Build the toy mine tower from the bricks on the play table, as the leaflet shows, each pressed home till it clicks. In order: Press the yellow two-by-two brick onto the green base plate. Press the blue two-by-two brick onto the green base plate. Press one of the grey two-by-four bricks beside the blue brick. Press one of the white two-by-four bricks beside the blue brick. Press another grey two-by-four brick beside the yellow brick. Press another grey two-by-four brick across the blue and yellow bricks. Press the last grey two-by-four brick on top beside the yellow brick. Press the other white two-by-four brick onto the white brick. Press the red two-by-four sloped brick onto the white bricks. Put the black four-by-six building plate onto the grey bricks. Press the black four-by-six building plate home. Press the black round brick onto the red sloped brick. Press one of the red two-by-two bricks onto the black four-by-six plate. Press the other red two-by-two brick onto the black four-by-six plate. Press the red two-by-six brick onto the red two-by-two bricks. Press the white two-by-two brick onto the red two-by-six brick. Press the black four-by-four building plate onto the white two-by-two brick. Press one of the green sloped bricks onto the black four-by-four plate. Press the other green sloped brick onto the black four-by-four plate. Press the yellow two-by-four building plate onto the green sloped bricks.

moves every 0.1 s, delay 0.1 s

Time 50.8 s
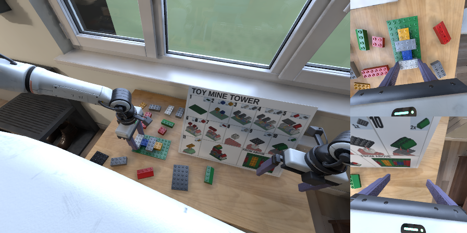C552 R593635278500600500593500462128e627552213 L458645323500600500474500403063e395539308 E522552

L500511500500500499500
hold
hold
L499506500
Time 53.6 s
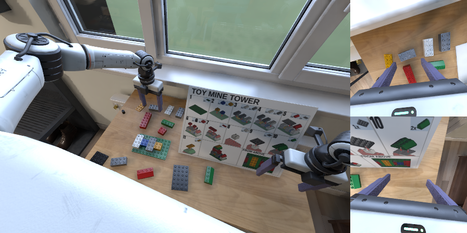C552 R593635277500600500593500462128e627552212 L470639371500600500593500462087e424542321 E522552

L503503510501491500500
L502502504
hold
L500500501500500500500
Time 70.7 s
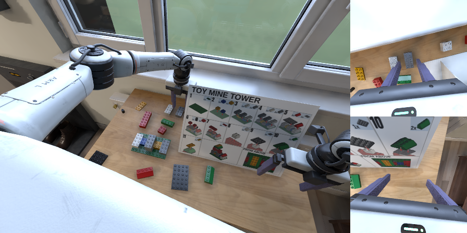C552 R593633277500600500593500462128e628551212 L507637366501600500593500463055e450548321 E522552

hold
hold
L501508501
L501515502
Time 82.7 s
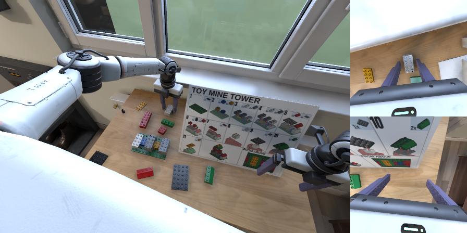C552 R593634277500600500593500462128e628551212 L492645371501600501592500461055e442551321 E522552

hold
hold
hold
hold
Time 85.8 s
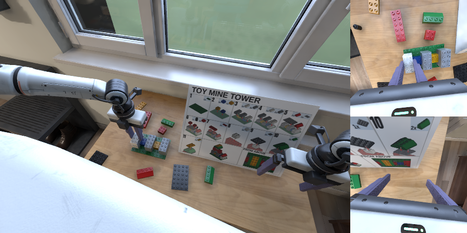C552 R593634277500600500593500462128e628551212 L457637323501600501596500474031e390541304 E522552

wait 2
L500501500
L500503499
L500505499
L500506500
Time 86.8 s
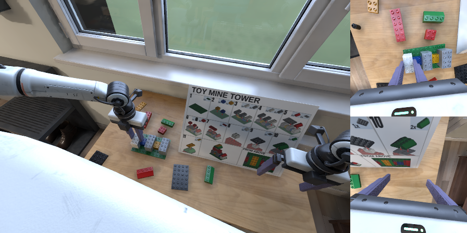C552 R593634278500600500593500462128e628551212 L457639324500600501596500474031e391541304 E522552

hold
L499505500
L499501500500500500515
L500500500500500500510
L500500500
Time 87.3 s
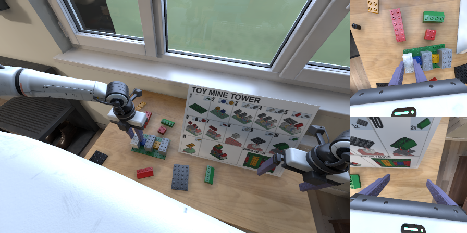C552 R593634277500600500593500462128e628551212 L457638323500600502596500474031e391541304 E522552

hold
hold
hold
L500498500
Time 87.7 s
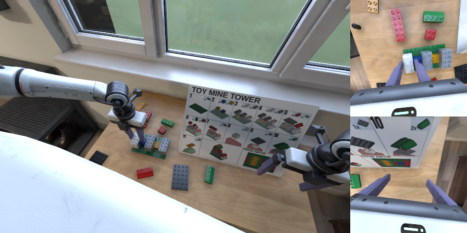C552 R593633277500600500593500462128e628551212 L457638323500600501596500474041e391541304 E522552

L500492500e499494500
L500484500
L500481500
L500481499
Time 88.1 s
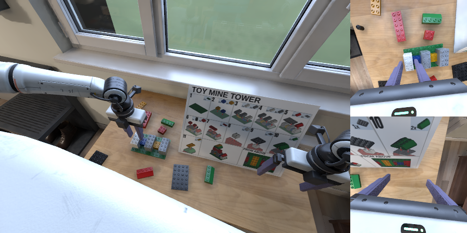C552 R593633277500600500593500462128e628551212 L457633323500600502596500474041e390539303 E522552

L501484497500497500500
L503488491499494500540
L507492477499486500540
L512495463500477500540
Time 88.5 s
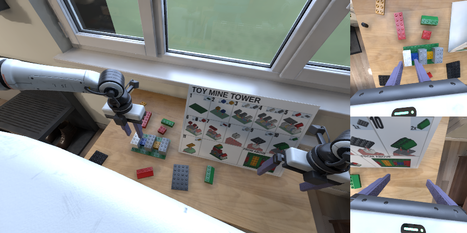C552 R593633277500600500593500462128e628551212 L458627320500600501598500481041e388537302 E522552

L515502455500473500540
L516510452499474500527
L515517453499483500500e519511515
L513521458e523515515
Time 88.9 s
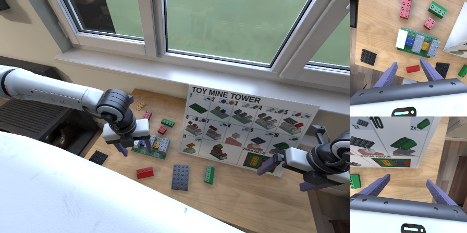C552 R593633277500600500593500462128e628551212 L464629300500600501598500518081e391540305 E522552

L510521469
L506519481
L502511492
hold
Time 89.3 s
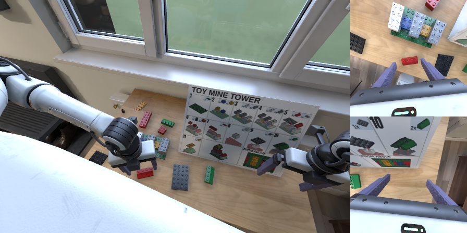C552 R593634277500600500593500462128e628551212 L468638288500600501598500521086e400547310 E522552

L500500500
hold
L501501500
L502507501
L503514502
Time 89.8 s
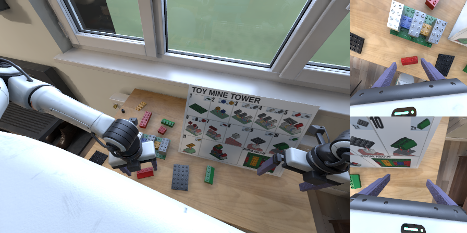C552 R593634277500600500593500462128e628551212 L468639288500600501598500521086e400548310 E522552

L503515501
L502513501
L500508500
L500502500
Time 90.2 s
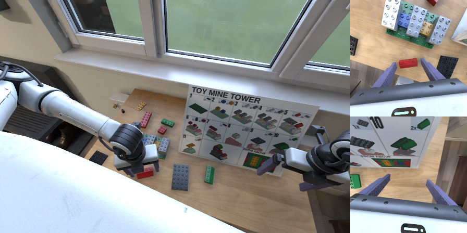C552 R593634277500600500593500462128e628551212 L469645288500600501598500521086e402551310 E522552

hold
L500500500500500500465
L500500500
hold
hold
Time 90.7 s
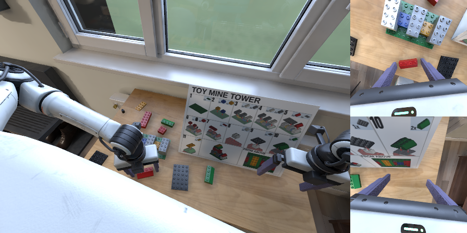C552 R593634277500600500593500462128e628551212 L469645288500600501598500521074e402552310 E522552

hold
hold
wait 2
L500492501500501500500
L499484503500504500500
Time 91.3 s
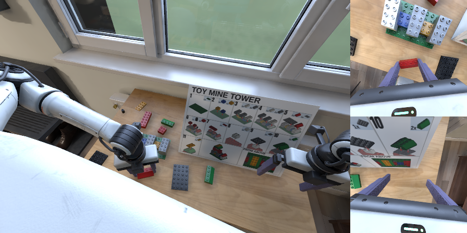C552 R593634277500600500593500462128e628551212 L469644288500600501598500520063e402552310 E522552

L497483508500512500500
L496485513500520500500e494481500
L495485516500526500500e493482498
L494485517500530501500e490483497
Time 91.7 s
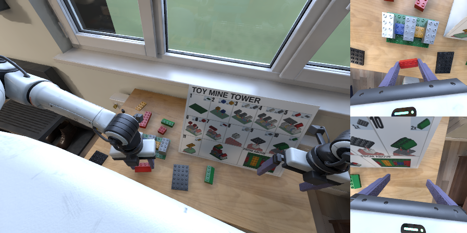C552 R593634277500600500593500462128e628551212 L468637293500600501600500497063e400546310 E522552

L494486518500531500500
L495487518500531500500
L495487519500531500500
L495488520500531501500
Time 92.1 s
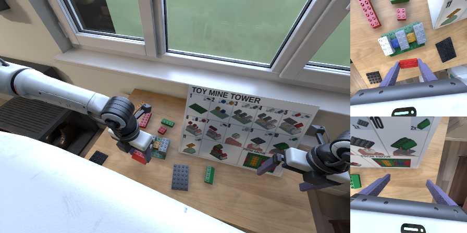C552 R593634277500600500593500462128e628551212 L466631301501600500587500452063e395539308 E522552

L495493519500531500500
L493498518500531500500
L493500517500531500500e496495497
L494501517501531500500e497494498
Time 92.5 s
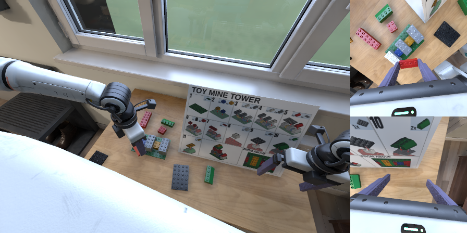C552 R593634277500600500593500462128e628551212 L463628309501600500555500417063e392536306 E522552

L494501518501531500500e498497498
L493502518500531500500e497497498
L493503518500531500500
L494503518500530500500
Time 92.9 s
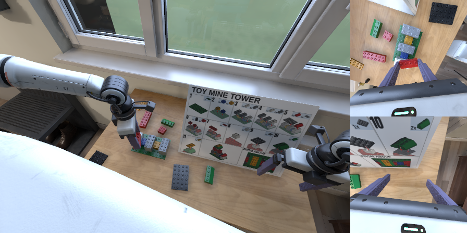C552 R593634277500600500593500462128e628551212 L460629317501600500511500401063e391535305 E522552

L495503515500525500500
L497503512501519500500
L498505507501511500500
L499506502500505500500
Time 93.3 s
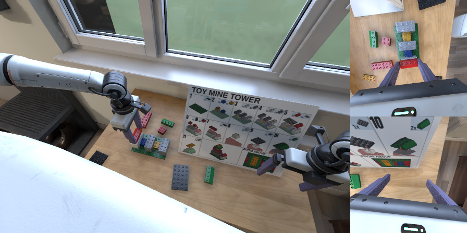C552 R593634277500600500593500462128e628551212 L459630323501600500476500403063e391534304 E522552

L500504500
hold
hold
L499501498
L499502497
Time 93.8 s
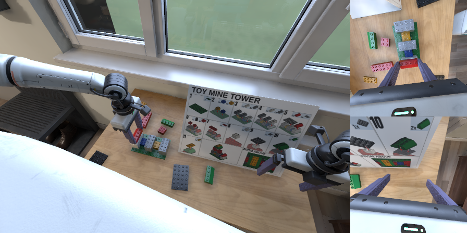C552 R593634277500600500593500462128e628551212 L459632323501600500474500403063e391535305 E522552

L499501498
hold
hold
hold
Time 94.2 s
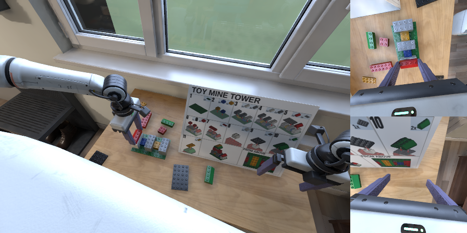C552 R593634277500600500593500462128e628551212 L458632322501600500474500403063e391535304 E522552

hold
L501501500
L501503499500500501500
L500505499
L499507500
L499511500
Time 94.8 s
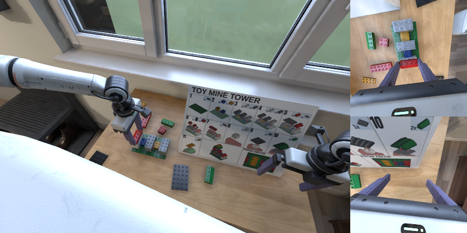C552 R593634277500600500593500462128e628551212 L458633322500600500474500403063e392536305 E522552

L499515500
hold
L499512500
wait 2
L499506500
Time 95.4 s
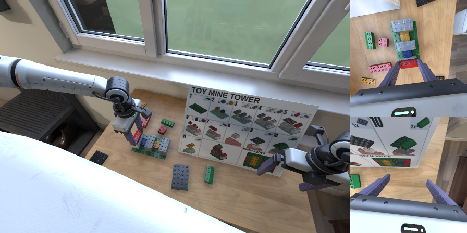C552 R593634278500600500593500462128e628551213 L458634323500600500474500403063e392536306 E522552

L499501500499500499515
L499500500499500499510
L499500500500500500500
hold
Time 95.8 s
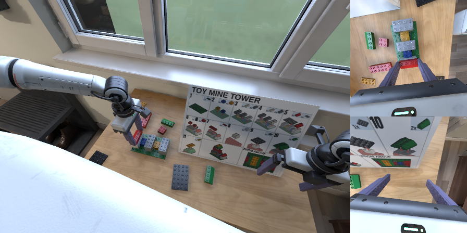C552 R593634277500600500593500462128e628551212 L458634322501600500474500404063e391536305 E522552

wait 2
L500499500
L500490500
L501481500e496491498
L504483497500503500500
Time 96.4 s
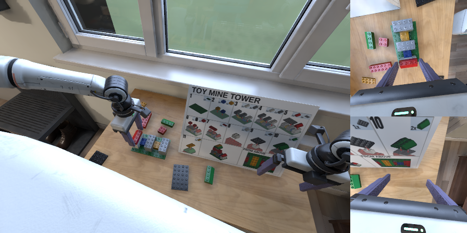C552 R593634277500600500593500462128e628551212 L458632322500600500474500403073e391535304 E522552

L510490492500509500514
L518496485500517500500
L526499478500523500500
L531501474500527500500
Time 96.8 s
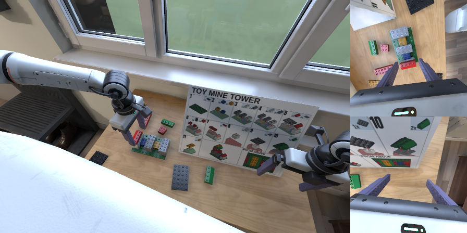C552 R593634277500600500593500462128e628551212 L463627319501600500460500408074e393534306 E522552

L533502473500529500500e533498521
L533503472500529500500e538498521
L534504472499528500500
L533506473499528500500
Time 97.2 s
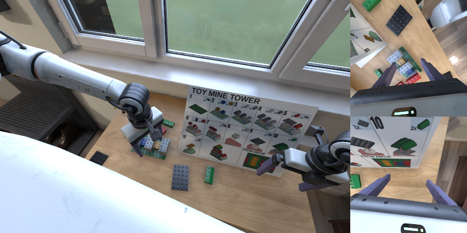C552 R593634277500600500593500462128e628551212 L477628306500600500425500434087e407533315 E522552

L532508473500529500500
L532511473500529499500
L533512473499528499500
L532512474499526500500e548508505
